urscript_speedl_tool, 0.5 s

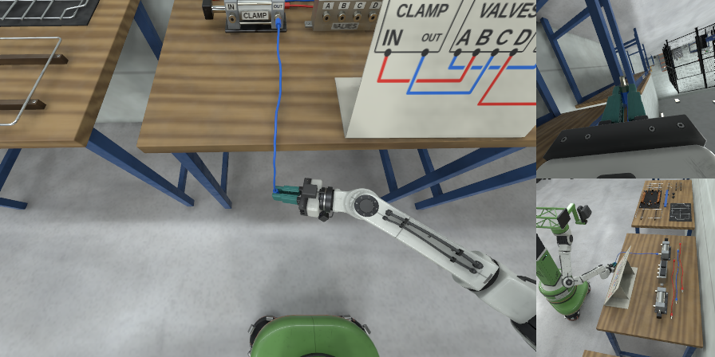R 29 547 165, -93 29 21, -26 -14 -96, 14. Base. Head 0 69. Camera 1254, 0 93 36, 100 0 0

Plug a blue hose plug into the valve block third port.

speedl(in_tool([-0.015, 0.022, -0.011, 0.04, 0.57, -0.05]), a=5)
rq_move(255)
set_base([0.000, 0.000, 0.000])
set_head([0.00, 0.00])
